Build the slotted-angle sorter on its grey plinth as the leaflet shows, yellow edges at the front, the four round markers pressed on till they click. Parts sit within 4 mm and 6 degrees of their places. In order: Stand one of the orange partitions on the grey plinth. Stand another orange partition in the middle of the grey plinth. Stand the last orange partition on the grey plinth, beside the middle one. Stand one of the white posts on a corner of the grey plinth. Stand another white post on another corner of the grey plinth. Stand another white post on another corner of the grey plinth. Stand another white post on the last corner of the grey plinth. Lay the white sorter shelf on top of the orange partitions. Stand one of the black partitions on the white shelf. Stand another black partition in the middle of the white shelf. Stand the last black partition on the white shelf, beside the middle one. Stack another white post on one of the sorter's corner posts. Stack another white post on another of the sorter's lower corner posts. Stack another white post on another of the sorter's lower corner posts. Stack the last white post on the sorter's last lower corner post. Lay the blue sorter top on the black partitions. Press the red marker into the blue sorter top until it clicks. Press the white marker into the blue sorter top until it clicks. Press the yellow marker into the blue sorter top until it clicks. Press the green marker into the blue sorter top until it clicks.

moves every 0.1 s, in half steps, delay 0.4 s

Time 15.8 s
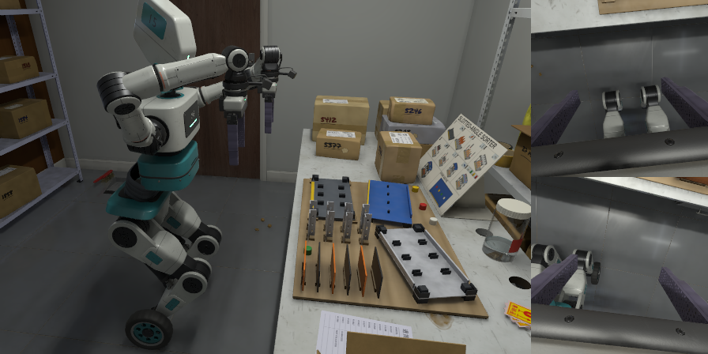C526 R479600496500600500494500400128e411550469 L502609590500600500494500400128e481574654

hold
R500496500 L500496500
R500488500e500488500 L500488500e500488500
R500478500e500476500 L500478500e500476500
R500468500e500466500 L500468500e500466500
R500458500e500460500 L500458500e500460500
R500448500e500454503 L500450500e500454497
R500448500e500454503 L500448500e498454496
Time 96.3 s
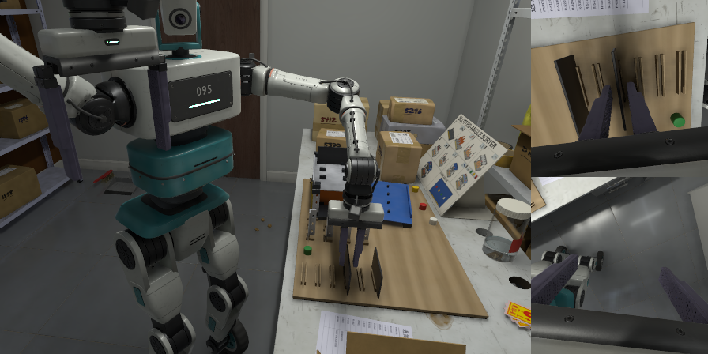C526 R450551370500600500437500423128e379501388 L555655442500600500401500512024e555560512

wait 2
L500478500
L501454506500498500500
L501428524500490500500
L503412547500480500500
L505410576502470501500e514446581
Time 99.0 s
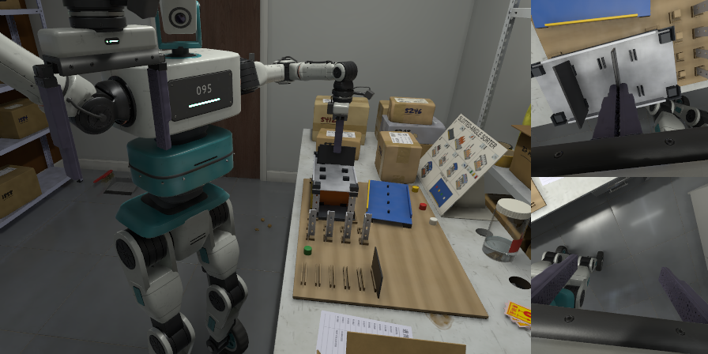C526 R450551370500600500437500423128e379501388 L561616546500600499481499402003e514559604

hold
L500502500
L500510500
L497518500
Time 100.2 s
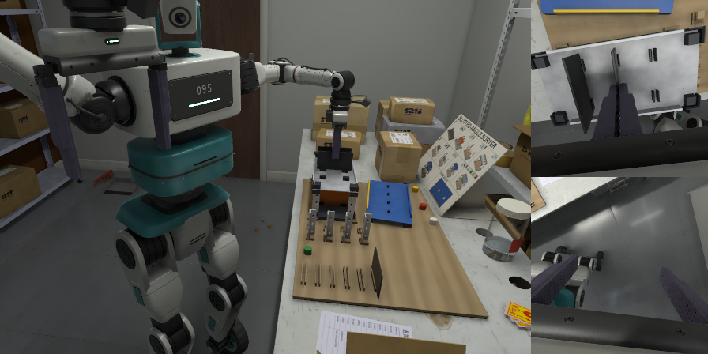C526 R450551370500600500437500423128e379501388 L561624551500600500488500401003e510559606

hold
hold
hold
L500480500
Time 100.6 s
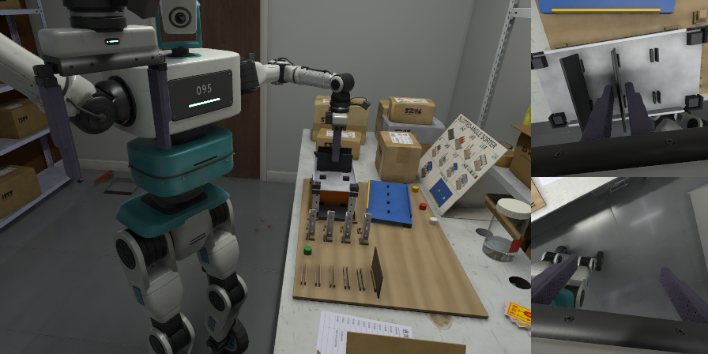C526 R450551370500600500437500423128e379501388 L561626551500600500488500401020e510559606

L500458497500500500504
L503452484500506500500
L505460463500516500500
L511478426499530502500
L515496396499542502500
L516516379500548500500
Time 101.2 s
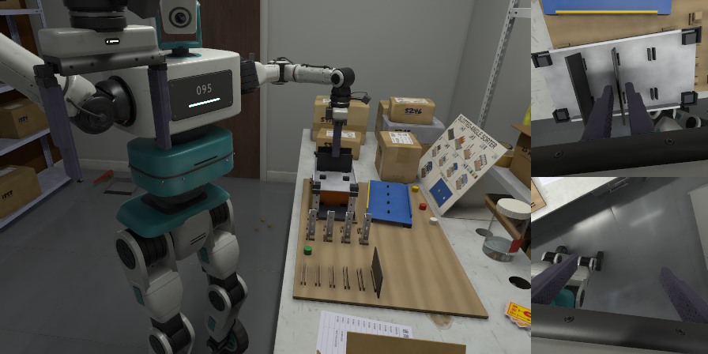C526 R450551370500600500437500423128e379501388 L561621551500600500488500401020e510559606

L516528373500550500500
L515534371500552500500
L515536371498552499500e588472396
L517538372497552500500e577476390
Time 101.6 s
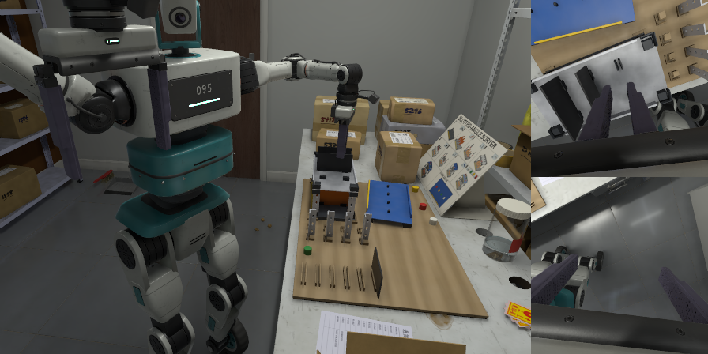C526 R450551370500600500437500423128e379501388 L564616533500600500463500407024e523555600

L520536372497552500500e565484385
L518538370498552499500e556494375
L518536370497552497500e543502372
L517536372496552499500
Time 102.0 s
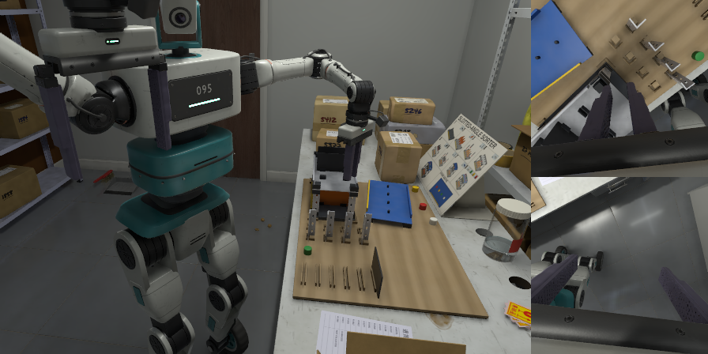C526 R450551370500600500437500423128e379501388 L567624505500600501430501428024e544548579

L517536375498552499500
L518536380498548499500
L517536387497544497500
L517536400497540497500
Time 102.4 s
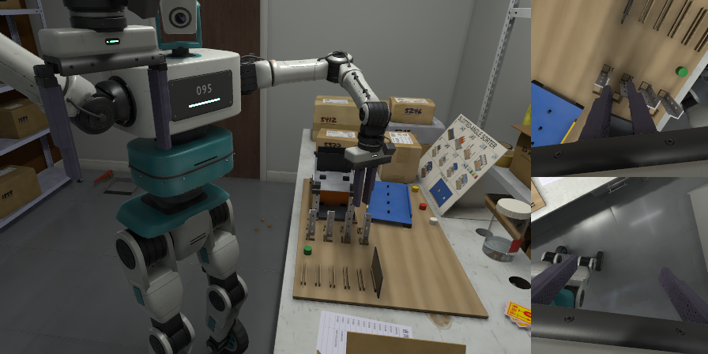C526 R450551370500600500437500423128e379501388 L570632477499600501408500461024e557546552

L514534413497536497500
L512532438498526499500
L510528462498516499500e486516457
L505516484
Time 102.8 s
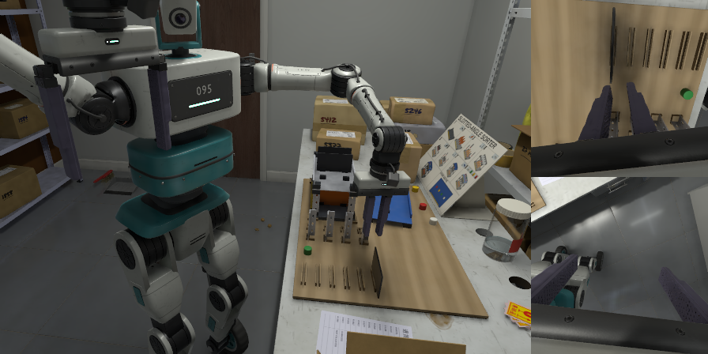C526 R450551370500600500437500423128e379501388 L572640451499600501400499495024e558551525

hold
hold
L504500501
hold
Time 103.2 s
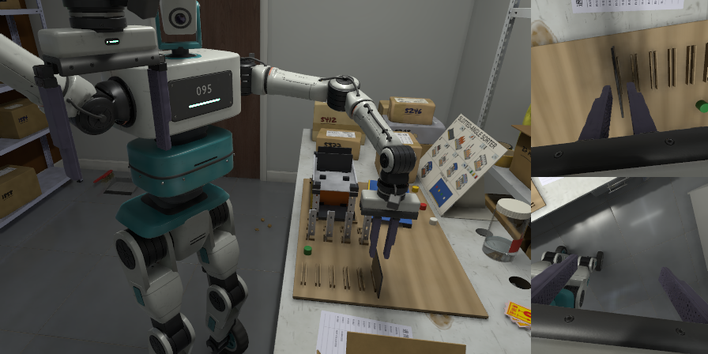C526 R450551370500600500437500423128e379501388 L574645440499600501401499512024e554557509

hold
L502518501
L502536501
L502542501
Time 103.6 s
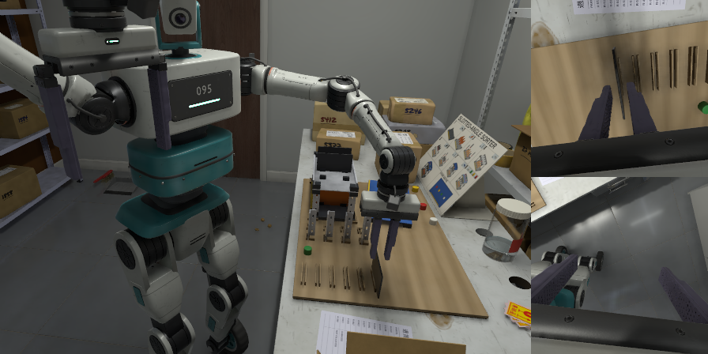C526 R450551370500600500437500423128e379501388 L574646439500600500401500512024e554557509

L501536498498500499476
L500520500
L500506500
hold
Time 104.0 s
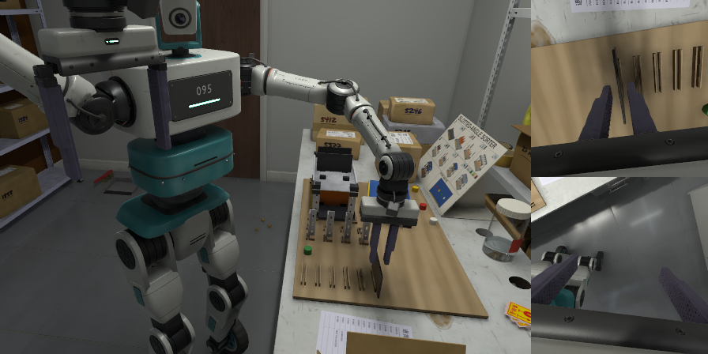C526 R450551370500600500437500423128e379501388 L574650440499600500401499512024e554559508

hold
hold
hold
hold
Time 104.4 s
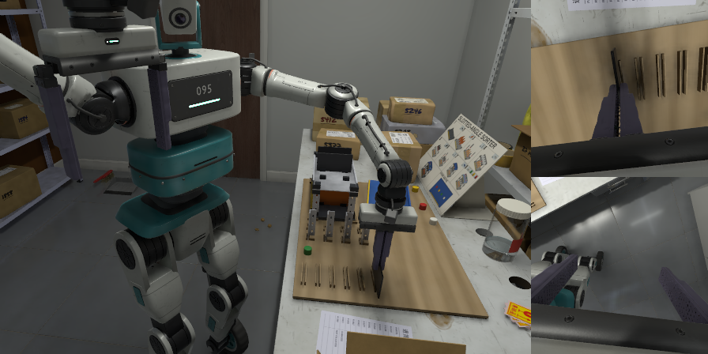C526 R450551370500600500437500423128e379501388 L574655439500600499401500512003e553562507

L502478501
L501454506500498500500
L498426522500490500500e516450531
L491408542502480501500
L487406572502466501500
L482416599502454501500
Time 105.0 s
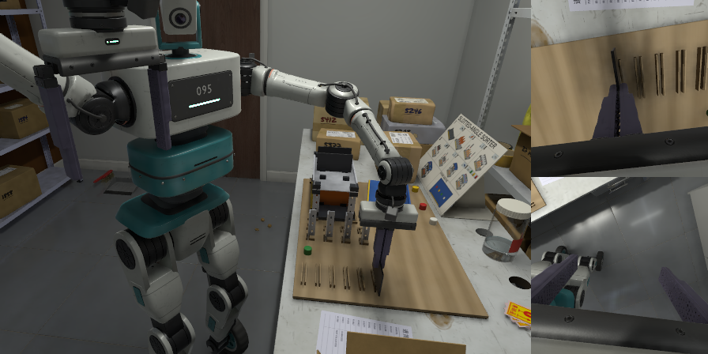C526 R450551370500600500437500423128e379501388 L575652440500600499401500512003e553561508

L479432617500446503500
L478444624500442503500e496470626
L477456629503440503500e483476628
L475466632503438503500e472486627
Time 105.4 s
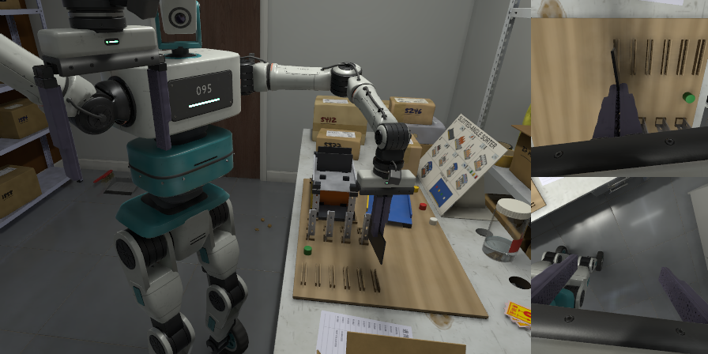C526 R450551370500600500437500423128e379501388 L573633451501600499400501492003e557550520

L476472630502438504500
L478476632502438504500
L479480627502440501500
L478484622502442501500
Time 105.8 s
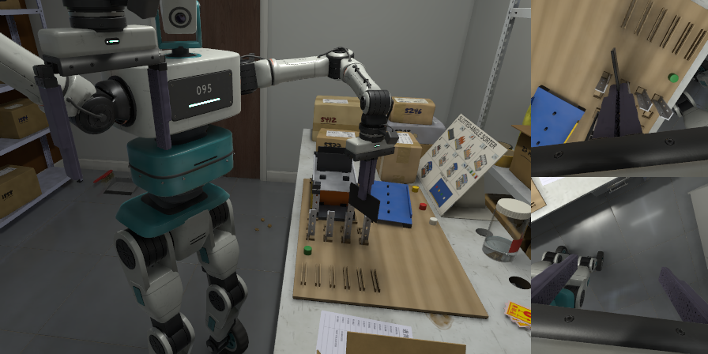C526 R450551370500600500437500423128e379501388 L569621478501600499413501451003e557543549

L479488614503446503500
L481492609503448503500
L483500600502452501500
L485510588502458501500
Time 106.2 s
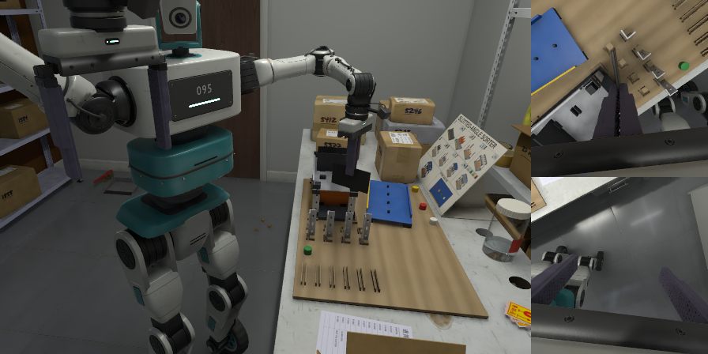C526 R450551370500600500437500423128e379501388 L564616505501600499443499418003e546545576

L489520564502472501500
L495522535502484501500
L499516514
hold
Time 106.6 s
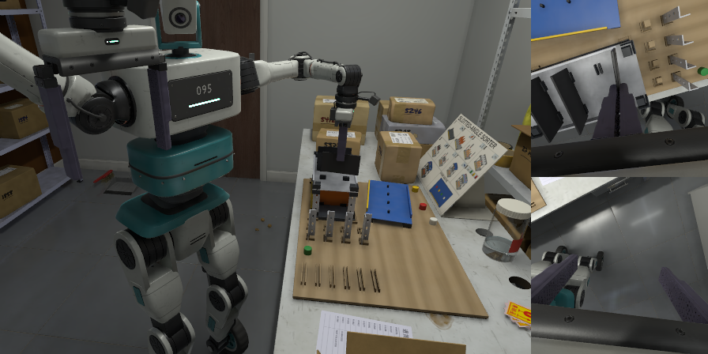C526 R450551370500600500437500423128e379501388 L561615528500600499477499403003e530553595

hold
hold
L500510500501498498500
L497520500
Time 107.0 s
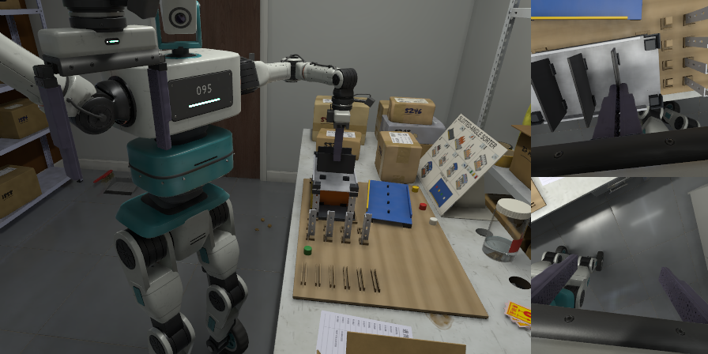C526 R450551370500600500437500423128e379501388 L560619535500600500487500401003e522556600

L497520500
L500518500
L500518500
L500518500500500500517
hold
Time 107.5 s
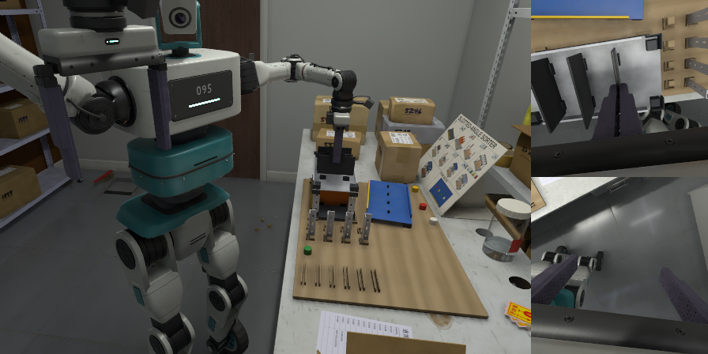C526 R450551370500600500437500423128e379501388 L559621535501600500488500401003e522556600

L500504500
hold
hold
hold
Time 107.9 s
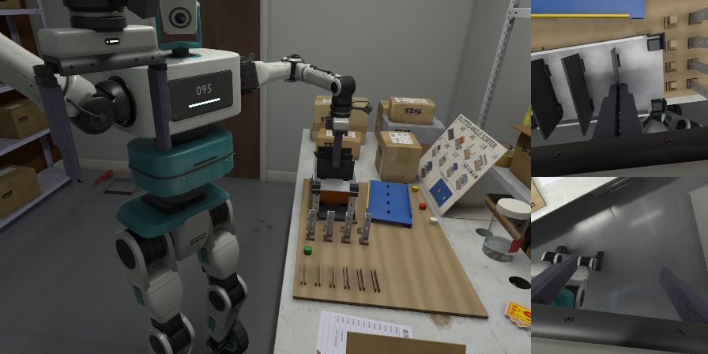C526 R450551370500600500437500423128e379501388 L559625535500600500488500401003e522555600

hold
hold
L500478500
L501458498500500500518
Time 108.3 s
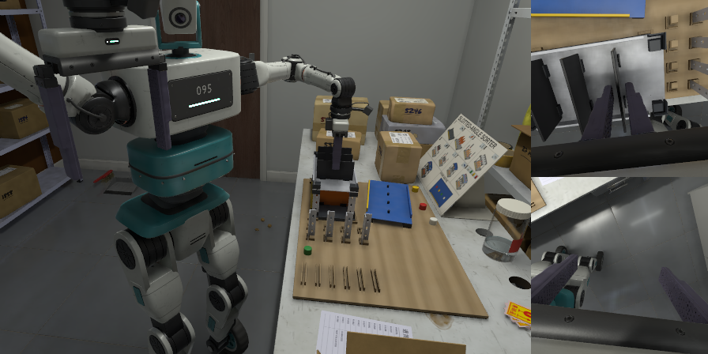C526 R450551370500600500437500423128e379501388 L559626535500600500488500401020e522555600

L501454486
L503464468
L505486437
L508512408
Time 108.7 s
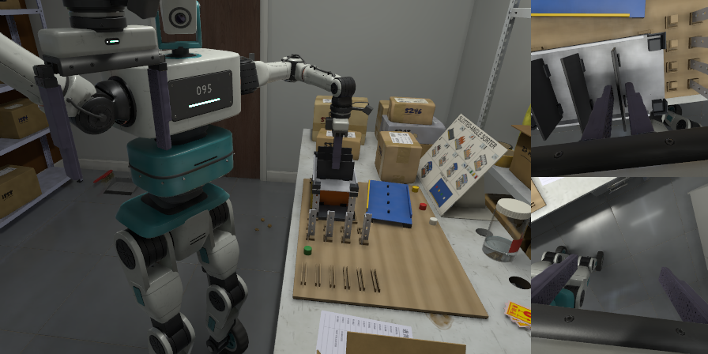C526 R450551370500600500437500423128e379501388 L559625535500600500488500401020e522555600

L509534391
L508548385e583468408
L509554388e575470399
L509554394
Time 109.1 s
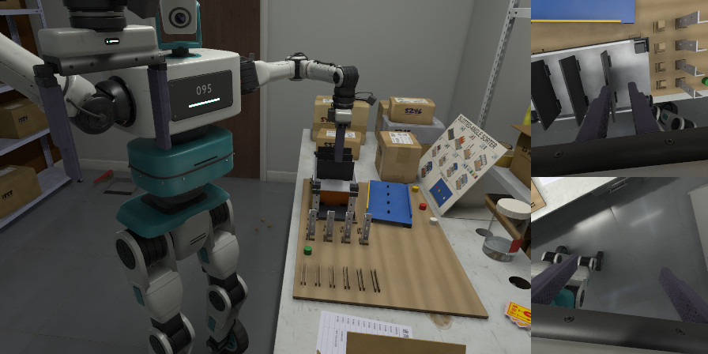C526 R450551370500600500437500423128e379501388 L560617527501600500488500401038e529553596

L508552405
L506548420
L506542445
L505532468
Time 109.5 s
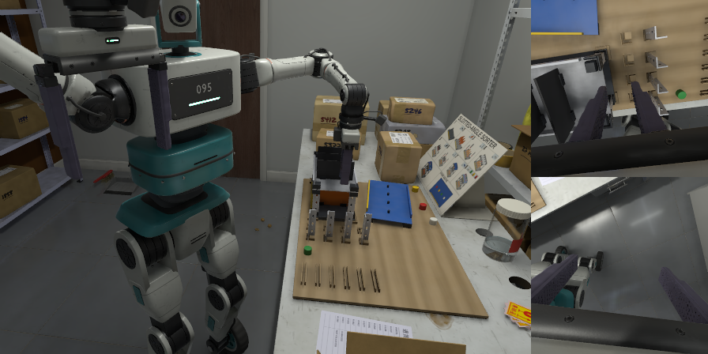C526 R450550370500600500437500423128e379500388 L561625506500600501488501401038e547546575

L503518487
hold
hold
hold
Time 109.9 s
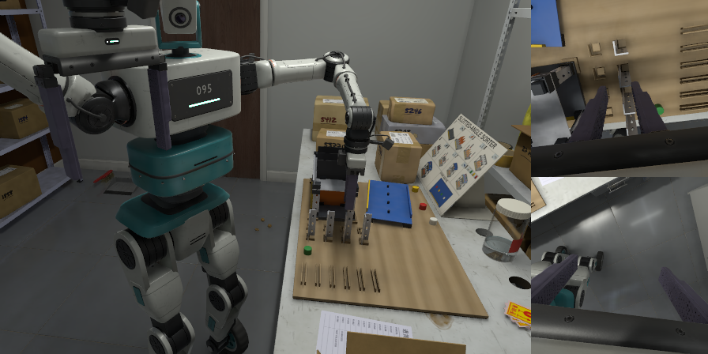C526 R450551370500600500437500423128e379501388 L562636486500600501488501401038e555547557

L501518498
L501536498497500500500
L500542500
L500536500500500500462
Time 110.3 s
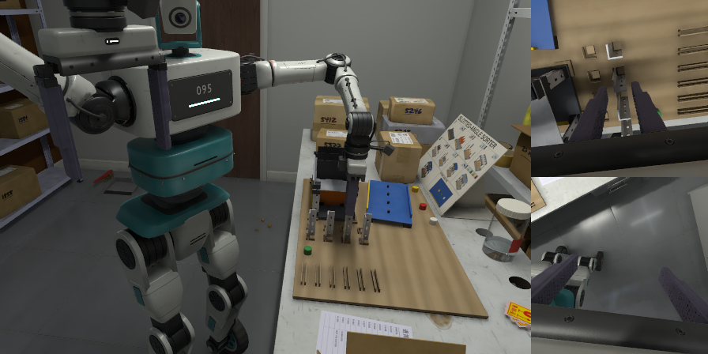C526 R450551370500600500437500423128e379501388 L563639485500600501488501401038e556548555

L500522500
hold
hold
hold
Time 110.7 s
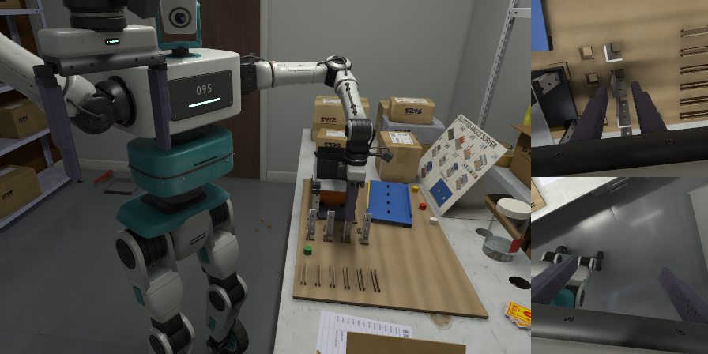C526 R450551370500600500437500423128e379501388 L563645484500600499488499401038e556550555

hold
L500500500
hold
hold
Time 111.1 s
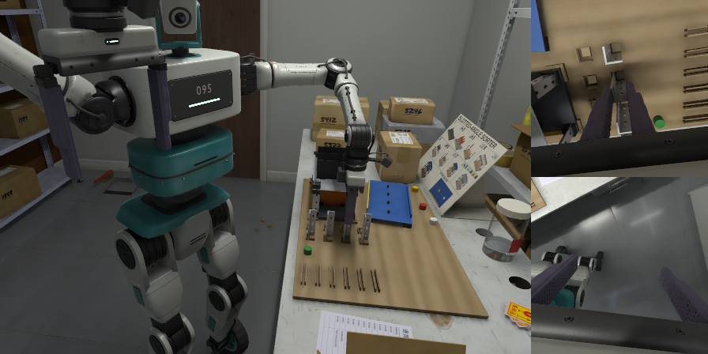C526 R450551370500600500437500423128e379501388 L563648484500600500488500401021e556551554

L500480500
L500454503500502500500
L501418508500504500500e491466526
L502394520500508500500e486458540
L505382538500518500500
L510384557502526501500
L514396578502534501500
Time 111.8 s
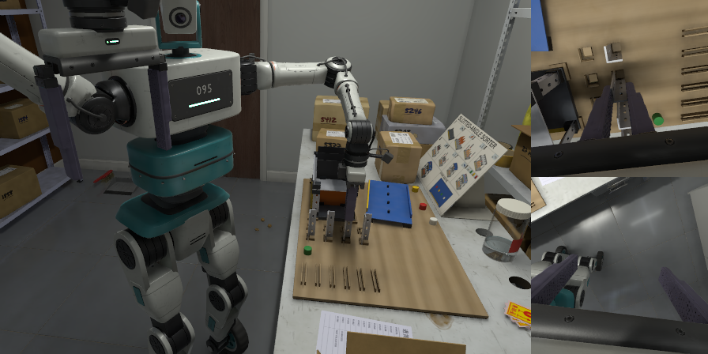C526 R450551370500600500437500423128e379501388 L563643485500600500488500401021e556550555

L515408595502542501500
L518426610502550501500
L521440620503554500500
L521456626503558500500
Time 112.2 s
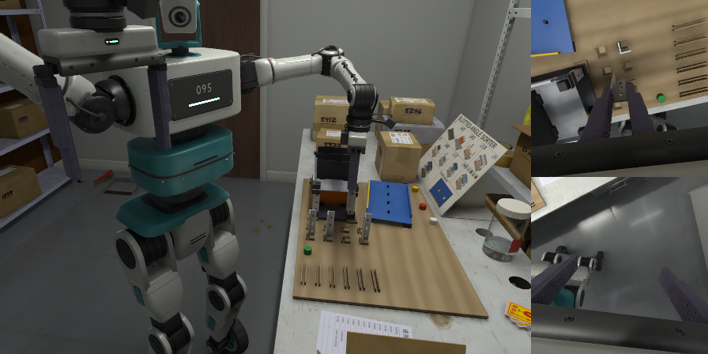C526 R450551370500600500437500423128e379500388 L564622490501600499478499402021e551543567

L522466629503560500500
L522476631503560500500
L522482631503558500500e443542541
L522488629503556500500e449544534
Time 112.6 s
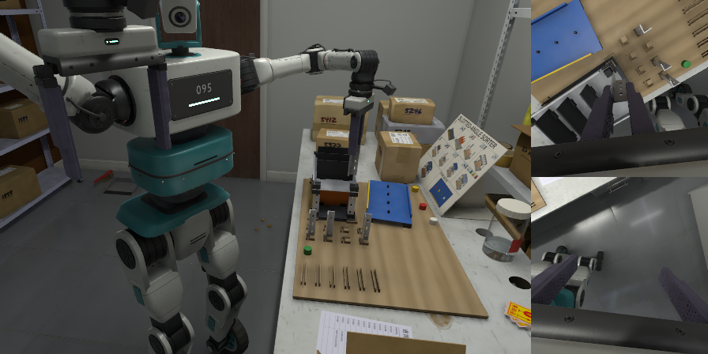C526 R450551370500600500437500423128e379501388 L568602515500600498443499418021e540546585

L522496621503554500500e459530526
L520506615503552500500e456512526
L517514609503550500500e457498524
L517524599501544498500e458486523
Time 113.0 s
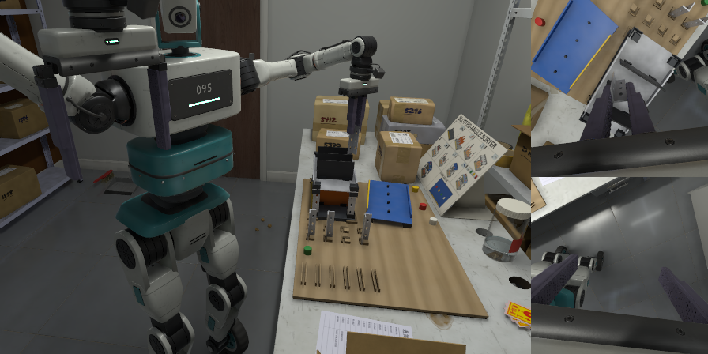C526 R450551370500600500437500423128e379501388 L573596543500600499413499450021e527554597

L514536587503538497500e459478521
L512548567503530497500e465474518
L510556547501522498500e476486511
L506552528501512498500e485500506
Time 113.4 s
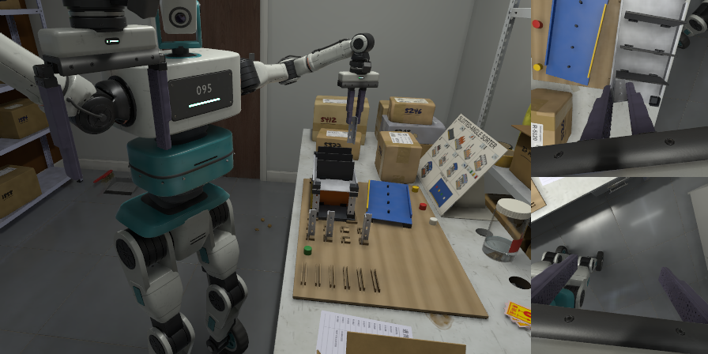C526 R450551370500600500437500423128e379501388 L577597567499600499401499487021e518558603

L503540513
L500522503
hold
L500500500
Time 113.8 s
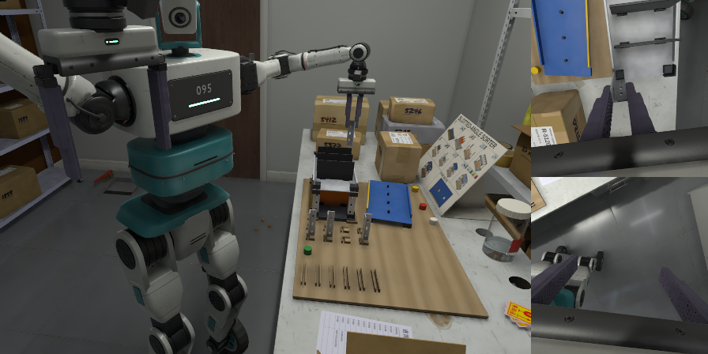C526 R450551370500600500437500423128e379501388 L580607582500600499401500510021e511554606

hold
L500502500
L498510499
L498518499500500503500
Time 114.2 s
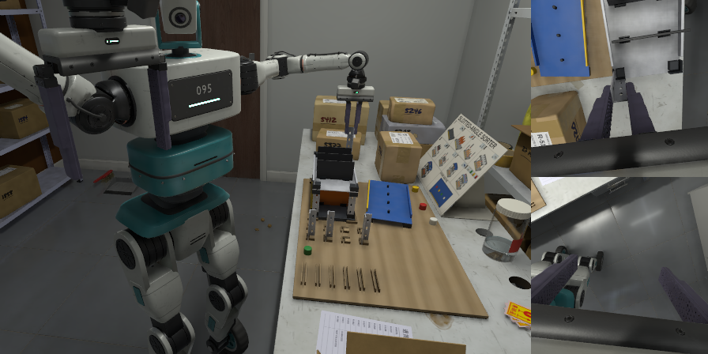C526 R450551370500600500437500423128e379501388 L580612584500600500401500512021e509554607

L498518499
L500516500
L500516500
L500518500500500500515
L500512500
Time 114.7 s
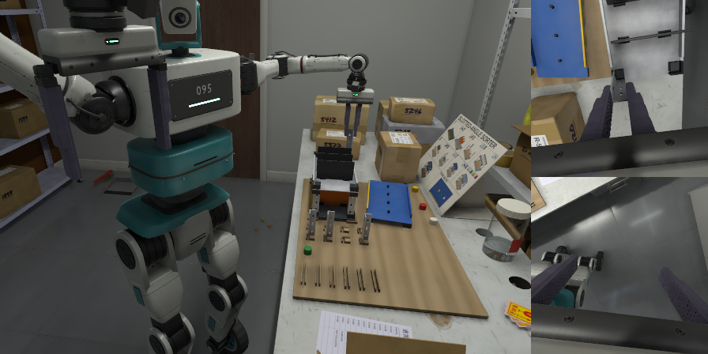C526 R450551370500600500437500423128e379501388 L580614584500600500401500512021e509554607

hold
hold
hold
hold
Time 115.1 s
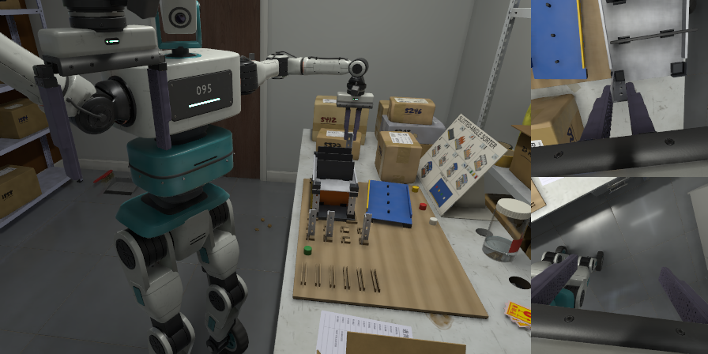C526 R450551370500600500437500423128e379501388 L580618584499600500401499512021e509554607

L500478500
L500456497
L494444485501502498505
L484444466
L469460433500500500500e504504498
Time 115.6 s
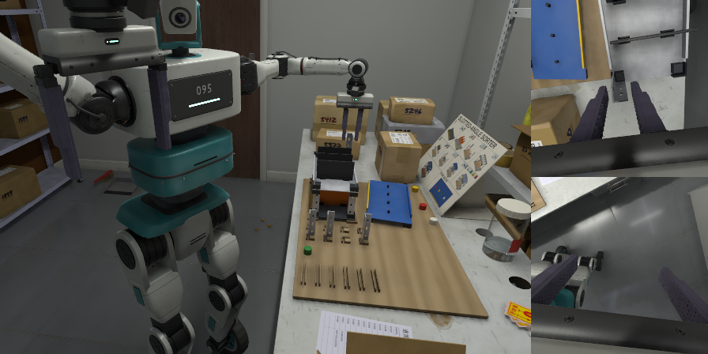C526 R450551370500600500437500423128e379501388 L580618584499600500401499512036e509554607

L458480403e512506494
L450502387499500502497e516504493
L447518379
L447530379
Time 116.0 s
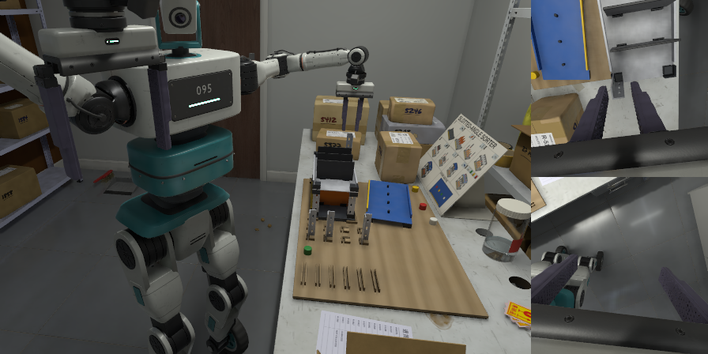C526 R450551370500600500437500423128e379501388 L578607578500600500401500512041e509553607

L447536379499500502507
L445540380
L445542380
L447542385
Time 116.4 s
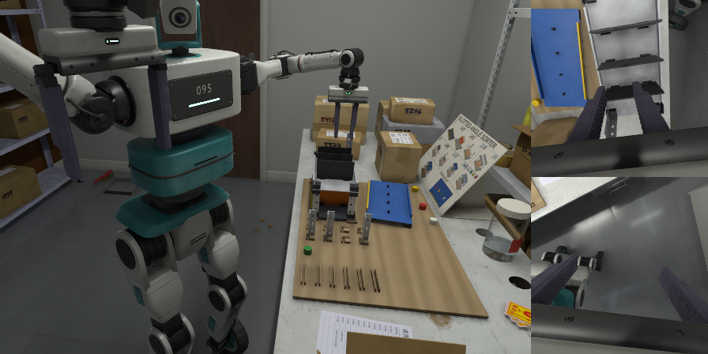C526 R450551370500600500437500423128e379501388 L568607557500600500401500512041e512554605

L449542389
L452542394
L456542399
Re500500500 L458544406e568502416
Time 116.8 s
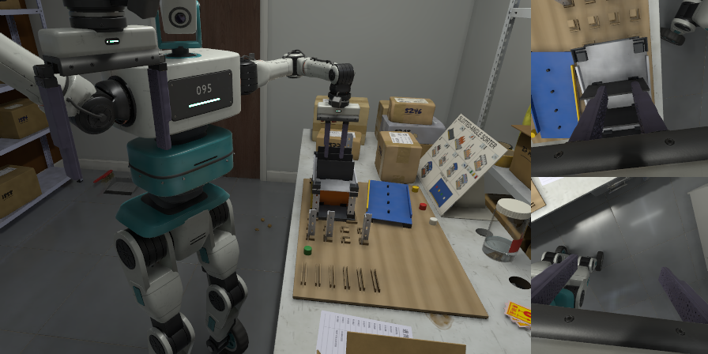C526 R450551370500600500437500423128e379501388 L555616528500600501401500512038e524551599

L461544414
L468544425
L471546435
L480542455
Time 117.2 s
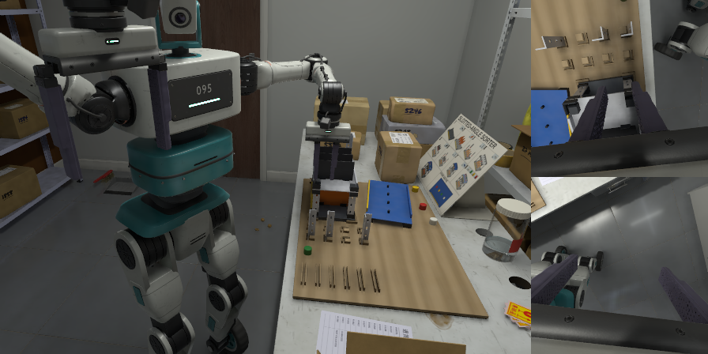C526 R450551370500600500437500423128e379501388 L544625506500600501401500512038e542552583

L489536476
L496520489
hold
L500500500
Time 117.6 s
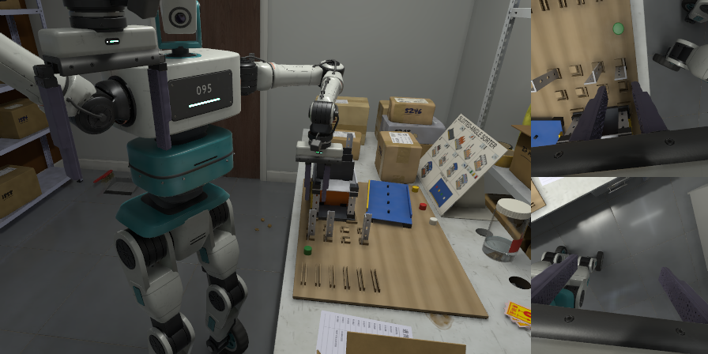C526 R450551370500600500437500423128e379501388 L537635491500600501401499512038e553554565

hold
L500502500
L500518500
L501536498
L501542498
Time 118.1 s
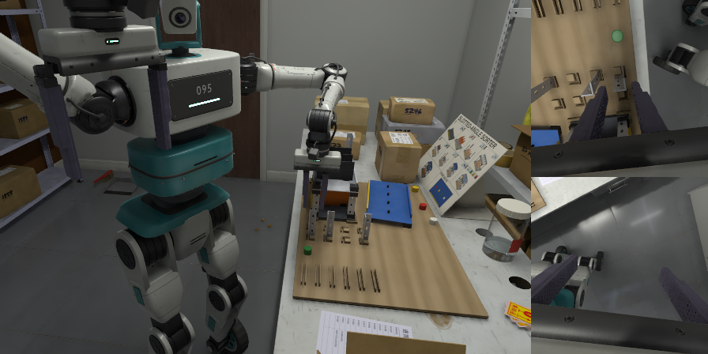C526 R450551370500600500437500423128e379501388 L536639489500600500401500512038e554556560

L500536500498500499462
L500522500
hold
hold
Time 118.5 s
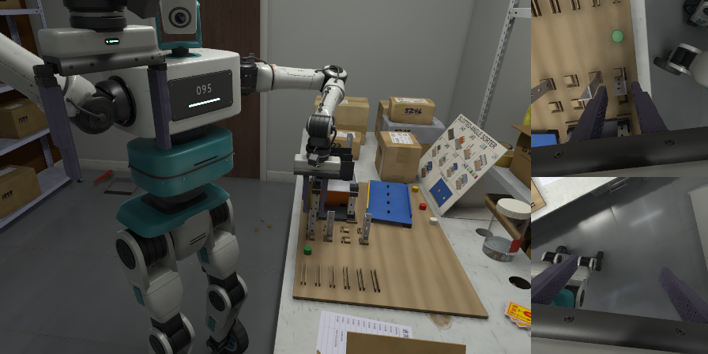C526 R450551370500600500437500423128e379501388 L536643489499600500401500512038e554558560

hold
hold
hold
hold
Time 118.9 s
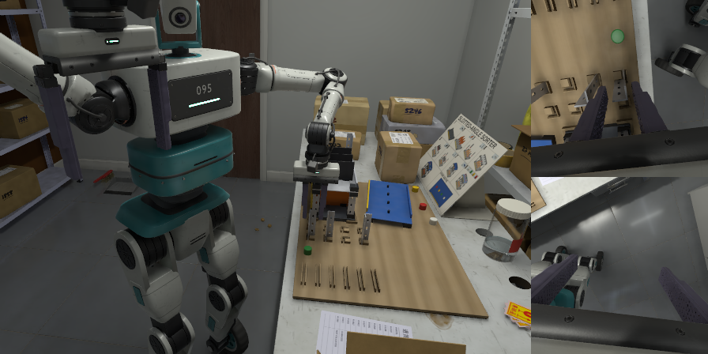C526 R450551370500600500437500423128e379501388 L536648489500600499401500512030e554560559

L500478500e501484498
L499454502
L501422508
L502394520
L505382538
L508384556
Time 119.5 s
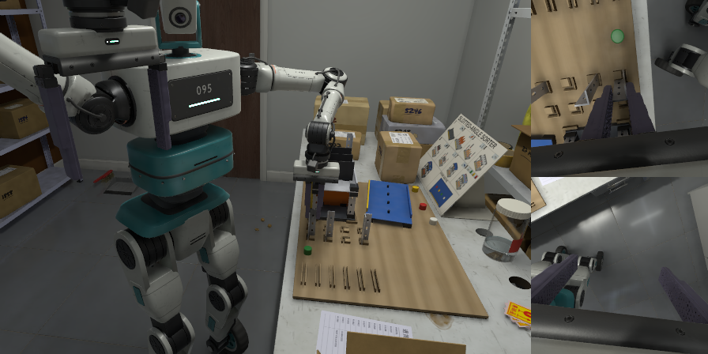C526 R450551370500600500437500423128e379501388 L536646489500600499401500512021e554559559

L509396577
L512408595
L514426609
L515440618
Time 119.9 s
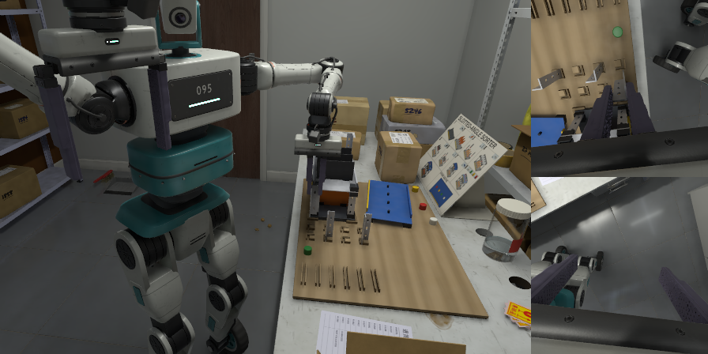C526 R450551370500600500437500423128e379501388 L537625493500600499401501512021e551551567

L517454625
L519466629e395536569
L519476632e394534558
L517484630e387506550
